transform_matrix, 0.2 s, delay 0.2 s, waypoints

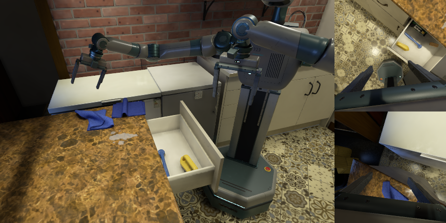R 547 -883 367, 31 -36 -88, -74 48 -46, 128. L 516 -80 469, 0 0 -100, 0 -100 0, 128. Camera 1246 28 859, -73 -40 -55, -47 88 -1
right matrix: -0.589 -0.745 0.314 0.547 -0.800 0.482 -0.358 -0.883 0.116 -0.462 -0.879 0.367; gripper: 0.128
left matrix: 1.000 0.002 -0.001 0.516 0.002 -1.000 0.002 -0.080 -0.001 -0.002 -1.000 0.469; gripper: 0.128

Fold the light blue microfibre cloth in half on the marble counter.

right matrix: -0.316 -0.919 0.235 0.589 -0.896 0.208 -0.393 -0.880 0.312 -0.335 -0.889 0.346
left matrix: 1.000 0.001 -0.001 0.516 0.001 -1.000 0.001 -0.080 -0.001 -0.001 -1.000 0.469
